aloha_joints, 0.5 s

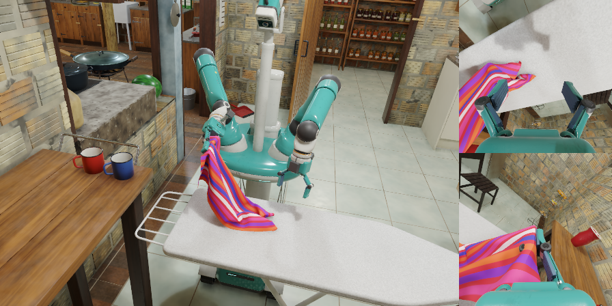R joints -22 19 114 -137 36 -93, 632 -99 1168, 97 5 -24, 20 -74 65, 2. L joints -5 28 88 -19 58 -12, 556 205 1010, 16 -8 -98, 42 91 0, 96. Torso joints 529. Camera 1598 198 1737, -85 -19 -50, -24 97 5
[-0.091, 0.482, 1.537, -0.338, 1.005, -0.210, 1.00, -0.390, 0.326, 1.997, -2.387, 0.621, -1.631, 0.02, 0.529]

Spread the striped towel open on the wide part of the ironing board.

[-0.090, 0.482, 1.537, -0.338, 1.005, -0.211, 1.00, -0.390, 0.326, 1.996, -2.387, 0.620, -1.633, 0.00, 0.529]
